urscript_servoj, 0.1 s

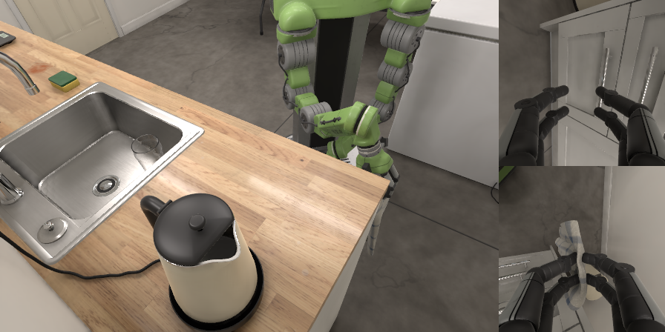R joints -7 11 72 51 138 146 93, 604 -67 741, 31 30 -90, 64 64 43, 0, tips 19 -9 144, 18 6 143, -18 9 144, -18 -8 144. L joints -56 -10 10 91 147 45 14, 415 -194 429, 63 -53 -57, 44 -37 82, 39, tips 18 28 147, 18 -28 147, -18 -28 147, -18 28 147. Torso joints 350. Camera 1114 -477 1511, -67 4 -74, 15 98 -9
servoj([-0.1233, 0.1889, 1.2548, 0.8838, 2.4057, 2.5472, 1.6190]) # right
rq_move(255) # right
set_thumb([0.019, -0.009, 0.144]) # right
set_index([0.018, 0.006, 0.143]) # right
set_middle([-0.018, 0.009, 0.144]) # right
set_ring([-0.018, -0.008, 0.144]) # right
servoj([-0.9721, -0.1724, 0.1722, 1.5932, 2.5736, 0.7899, 0.2396]) # left
rq_move(175) # left
set_thumb([0.018, 0.028, 0.147]) # left
set_index([0.018, -0.028, 0.147]) # left
set_middle([-0.018, -0.028, 0.147]) # left
set_ring([-0.018, 0.028, 0.147]) # left
set_torso([0.350])

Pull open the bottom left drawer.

servoj([-0.1235, 0.1878, 1.2543, 0.8850, 2.4063, 2.5459, 1.6186]) # right
set_thumb([0.018, 0.012, 0.132]) # right
set_index([0.018, -0.021, 0.126]) # right
set_middle([-0.018, -0.020, 0.126]) # right
set_ring([-0.018, 0.022, 0.125]) # right
servoj([-0.9722, -0.1719, 0.1717, 1.5922, 2.5736, 0.7893, 0.2403]) # left
